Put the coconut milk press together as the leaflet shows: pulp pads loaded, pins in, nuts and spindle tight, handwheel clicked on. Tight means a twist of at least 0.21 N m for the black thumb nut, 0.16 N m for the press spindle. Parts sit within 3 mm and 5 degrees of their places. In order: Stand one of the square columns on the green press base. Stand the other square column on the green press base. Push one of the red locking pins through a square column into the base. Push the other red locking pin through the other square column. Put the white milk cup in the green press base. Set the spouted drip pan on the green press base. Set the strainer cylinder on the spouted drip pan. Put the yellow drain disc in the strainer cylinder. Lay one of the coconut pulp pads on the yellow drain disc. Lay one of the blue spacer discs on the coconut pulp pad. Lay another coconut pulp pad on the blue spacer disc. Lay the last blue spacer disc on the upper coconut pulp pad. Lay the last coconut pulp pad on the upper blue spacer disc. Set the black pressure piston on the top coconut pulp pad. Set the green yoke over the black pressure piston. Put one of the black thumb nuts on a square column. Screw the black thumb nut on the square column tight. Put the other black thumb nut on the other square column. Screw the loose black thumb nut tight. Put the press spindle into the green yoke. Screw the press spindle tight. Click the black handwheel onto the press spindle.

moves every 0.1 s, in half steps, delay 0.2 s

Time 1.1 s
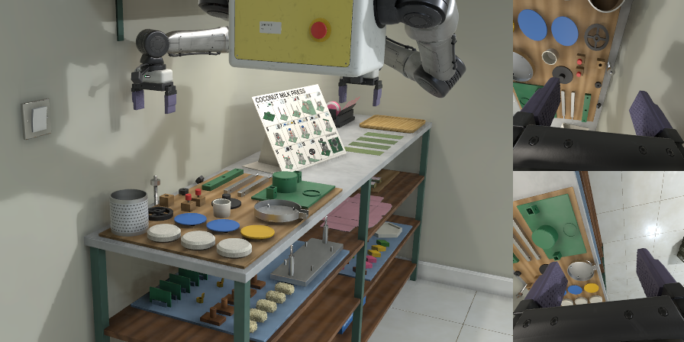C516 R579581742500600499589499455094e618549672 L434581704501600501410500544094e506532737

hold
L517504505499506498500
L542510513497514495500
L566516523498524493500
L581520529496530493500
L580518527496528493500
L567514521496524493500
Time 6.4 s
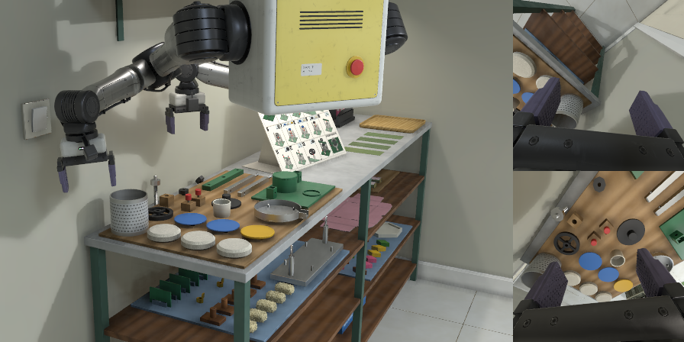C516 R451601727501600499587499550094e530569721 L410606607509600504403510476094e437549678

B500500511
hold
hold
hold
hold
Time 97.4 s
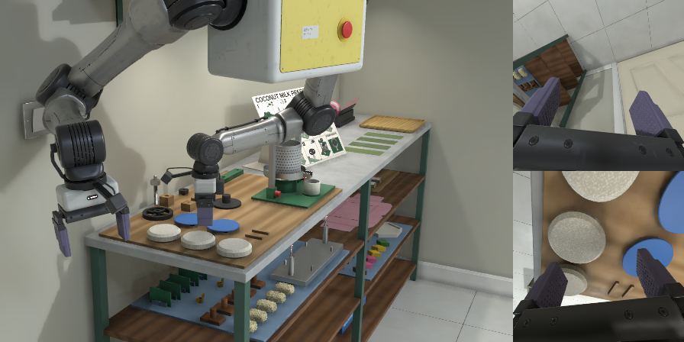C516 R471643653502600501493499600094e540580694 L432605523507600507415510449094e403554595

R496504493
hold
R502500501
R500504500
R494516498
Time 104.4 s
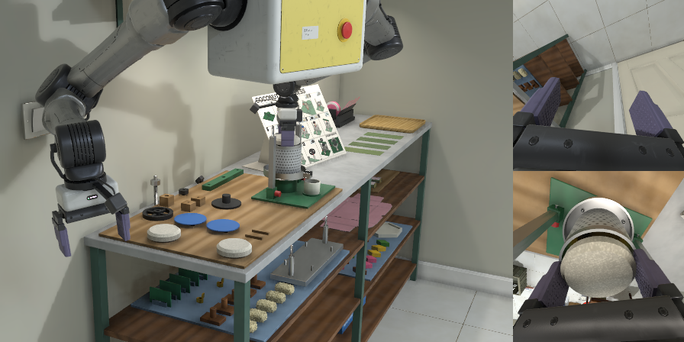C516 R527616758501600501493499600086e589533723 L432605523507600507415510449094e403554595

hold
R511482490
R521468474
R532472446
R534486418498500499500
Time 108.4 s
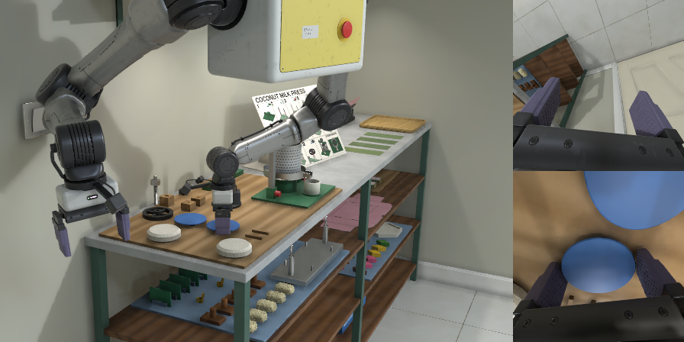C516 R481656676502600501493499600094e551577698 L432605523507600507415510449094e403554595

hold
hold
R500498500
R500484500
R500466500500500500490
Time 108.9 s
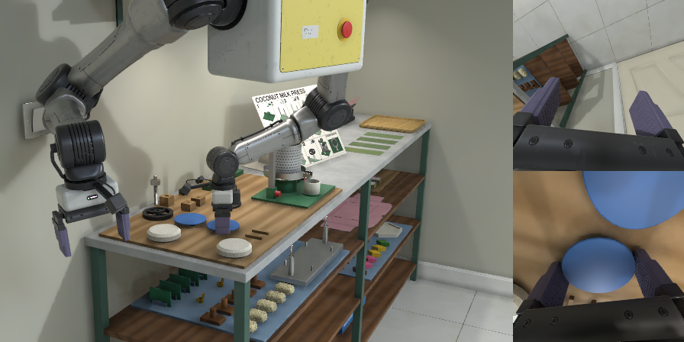C516 R481656676502600501494499600089e551578698 L432605523507600507415510449094e403554595

R502460501
R502464501
R500478500
hold
hold
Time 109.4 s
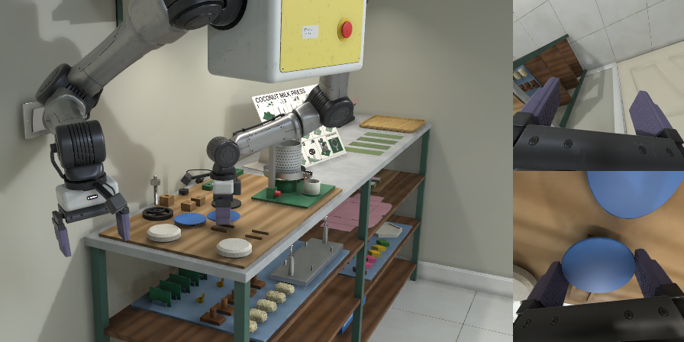C516 R482648676502600501494499600088e553576701 L432605523507600507415510449094e403554595

R500500500
R501496504
R509484523
R517468546
R524456568e532458545
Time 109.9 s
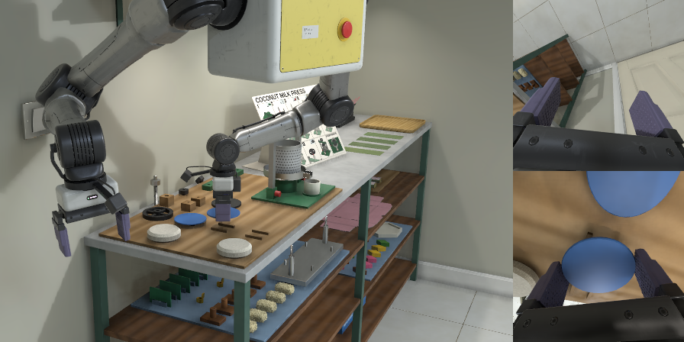C516 R482646677502600501494499600088e553575701 L432605523507600507415510449094e403554595

R523450580e533450550
R517446585
R515448586
R514450588
R514450588
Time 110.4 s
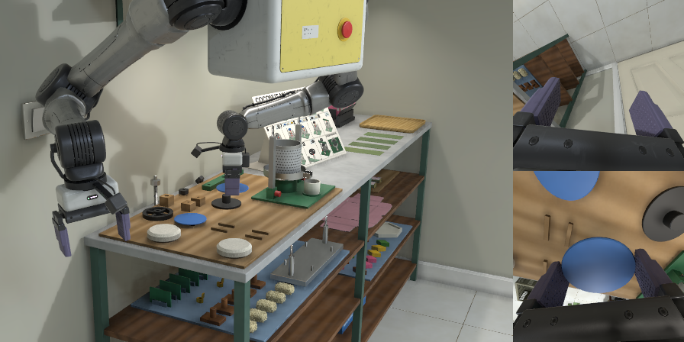C516 R487633697502600501494499600088e561564712 L432605523507600507415510449094e403554595

R516450591
R516450591
R516452589
R518454589
R522456590
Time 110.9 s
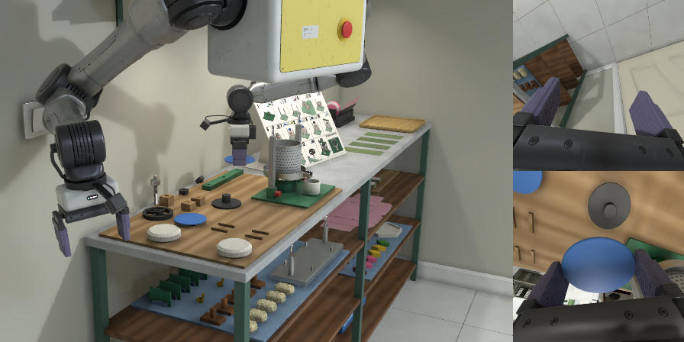C516 R492619722502600501494499600088e568551721 L432605523507600507415510449094e403554595

R526458589
R531460589
R537466588
R549474583
R562484574
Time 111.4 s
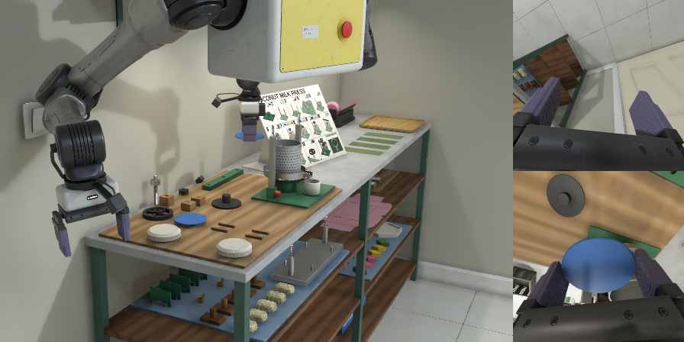C516 R499608747502600501494500600088e573541726 L432605523507600507415510449094e403554595

R578502551
R587520523
R583534497
R568536485
R541532486
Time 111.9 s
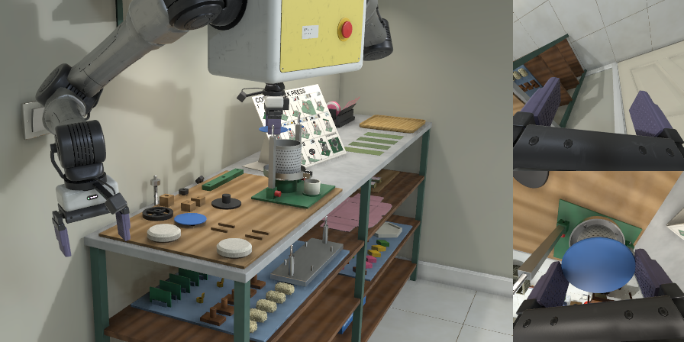C516 R519608760502600501494499600088e584534725 L433605523507600507415510449094e403554595

R516524494
R504514499
hold
hold
hold
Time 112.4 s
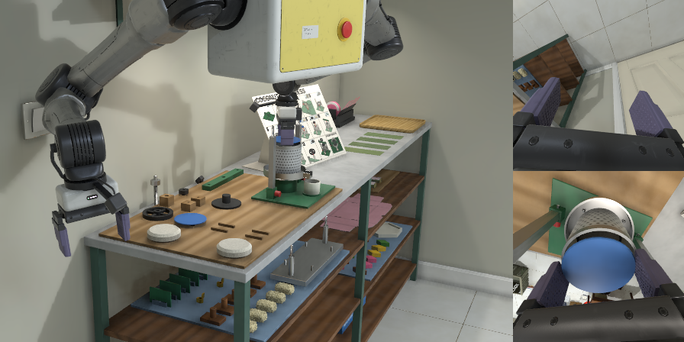C516 R527615758502600501494499600088e590533723 L432605523507600507415510449094e403554595

R498504499
R498508501500500500514
hold
hold
hold
R500500500
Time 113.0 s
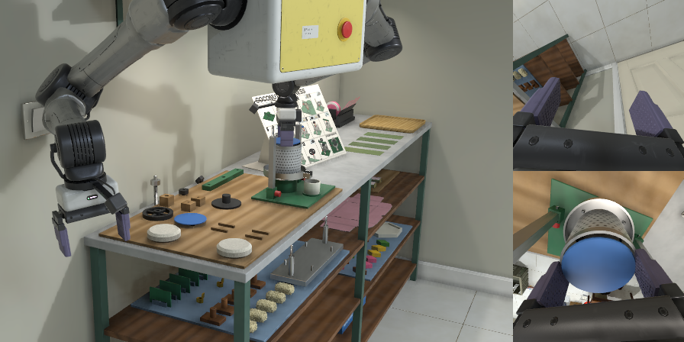C516 R526616758502600501494499600088e589533723 L432605523507600507415510449094e403554595

hold
hold
R511482488
R522466471
R531468442
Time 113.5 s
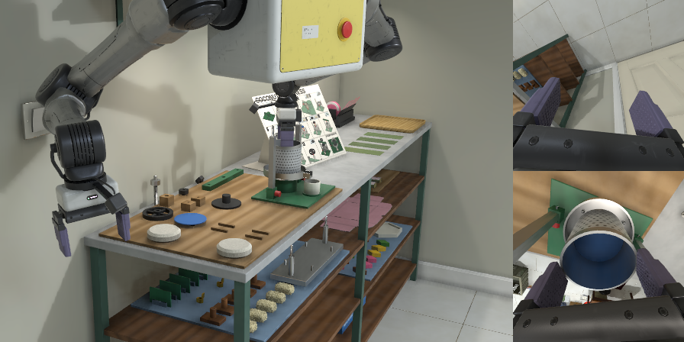C516 R526615758502600501494499600094e589533723 L432605523507600507415510449094e403554595

R529482412
R517492395
R499498392
R486502393
R478506393e494516500
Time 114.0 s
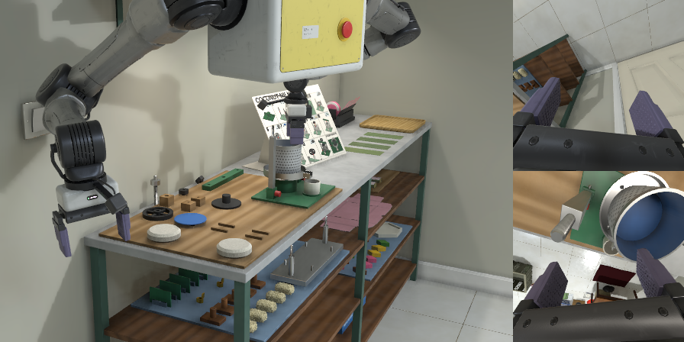C516 R533609737502600501494499600094e600523720 L433605523507600507415510449094e403554595

R471510395
R464510400
R462512399
R460514401
R457518402
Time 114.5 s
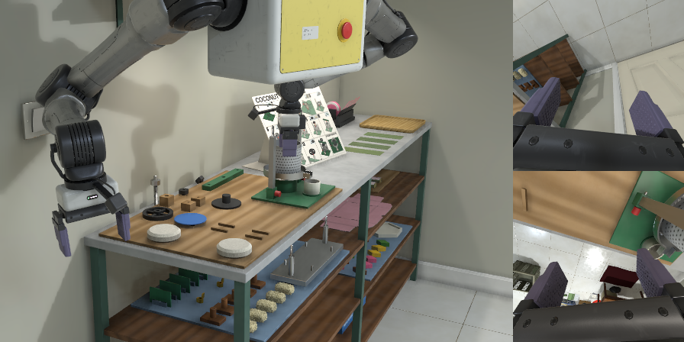C516 R525611708502600501494499600094e598530720 L432605523507600507415510449094e403554595

R455520402
R455522404
R454524406
R454528407
R454532407e434576458
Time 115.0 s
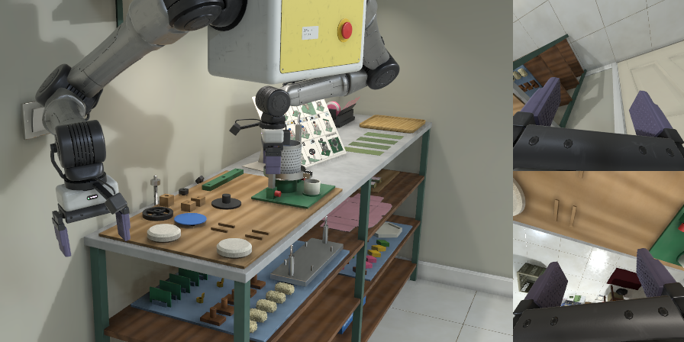C516 R513616681502600501494499600094e585551715 L432605523507600507415510449094e403554595

R454536407
R453540411
R456544414
R457550417499498502500
R463560420
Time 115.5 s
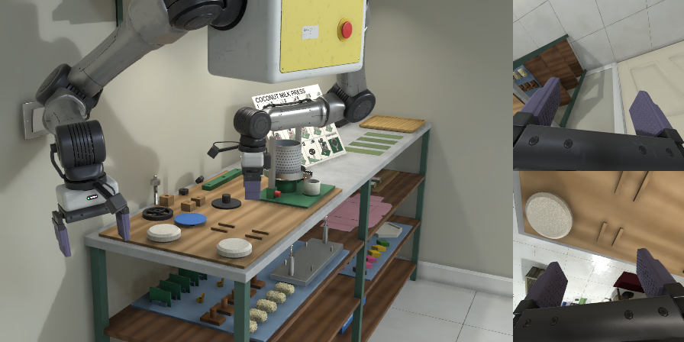C516 R500626656502600501494499600094e568572702 L432605523507600507415510449094e403554595

R468564426
R476560442
R483550461
R494528482
R500508494
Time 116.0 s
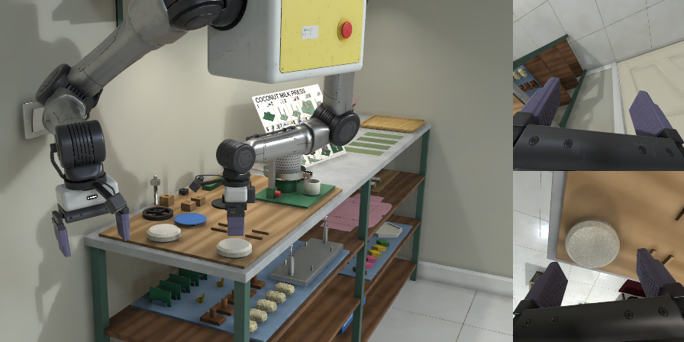C516 R491643637501600501493499600094e555585685 L432605523507600507415510449094e403554595

hold
hold
R501518502e495498503
R501536502
R499540502
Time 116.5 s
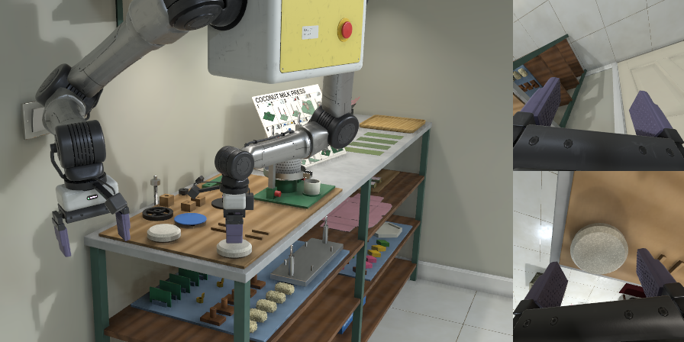C516 R490645635501600501493499600094e554587683 L432605523507600507415510449094e403554595

R501536498
R501528498
R500520500
hold
R500502500
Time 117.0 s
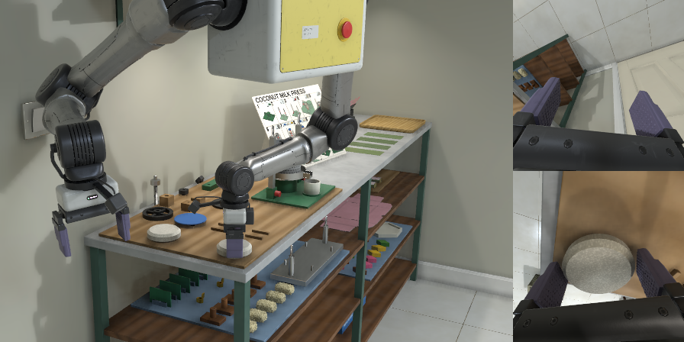C516 R491655635501600501493499600094e553587681 L432605523507600507415510449094e403554595

R500500500500500500485
hold
hold
hold
hold
hold
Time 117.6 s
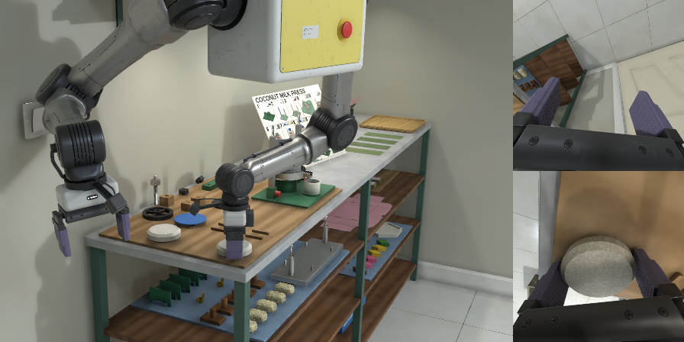C516 R491656635501600501493499600086e553587681 L432605523507600507415510449094e403554595

R500496500
R500480500500500500490
R500460500
R500454500
R500460500
R500476500
